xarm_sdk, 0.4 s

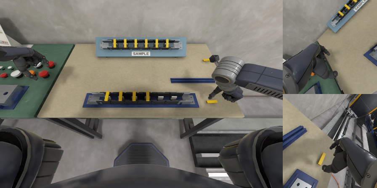R 370 -382 916, 0 1 -100, 10 -99 -1, 43, tips 15 7 124, 15 86 125, 7 43 74, -10 40 66, -21 39 59. L 432 437 1033, 0 0 -100, -99 17 0, 43, tips 16 -7 124, 14 -87 125, 6 -44 74, -10 -40 66, -21 -39 59. Base. Head 0 58. Camera 101 1 1372, 53 0 -85, 0 -100 0
right.set_servo_cartesian([370.2, -381.7, 916.0, -179.7, -0.1, 5.8])
right.set_gripper_position(381)
right.move_thumb(15.2, 6.8, 124.3)
right.move_index(14.8, 86.4, 125.5)
right.move_middle(6.6, 43.3, 74.0)
right.move_ring(-9.7, 40.5, 66.2)
right.move_little(-21.0, 38.7, 59.1)
left.set_servo_cartesian([432.2, 437.5, 1032.6, 179.9, 0.2, -99.7])
left.set_gripper_position(383)
left.move_thumb(15.5, -6.9, 124.3)
left.move_index(14.5, -86.5, 125.1)
left.move_middle(6.2, -43.7, 74.3)
left.move_ring(-9.7, -39.8, 66.3)
left.move_little(-21.3, -38.6, 59.2)
base.move(0.0, 0.0, 0.0)
head.move(0.1, 58.0)

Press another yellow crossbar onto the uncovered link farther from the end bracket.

right.set_servo_cartesian([370.1, -379.9, 883.0, -179.7, 0.0, 4.4])
right.set_gripper_position(380)
right.move_thumb(15.2, 6.9, 124.3)
right.move_index(14.9, 86.3, 125.5)
right.move_middle(6.6, 43.8, 73.4)
right.move_ring(-9.7, 40.5, 66.4)
right.move_little(-21.1, 38.9, 58.7)
left.set_servo_cartesian([432.6, 437.4, 1032.5, 179.9, 0.2, -99.7])
left.set_gripper_position(382)
left.move_thumb(15.5, -7.0, 124.3)
left.move_index(14.6, -87.0, 125.0)
left.move_middle(6.2, -43.7, 74.4)
left.move_ring(-9.8, -40.0, 65.5)
left.move_little(-21.1, -38.7, 59.3)
head.move(-0.1, 57.9)
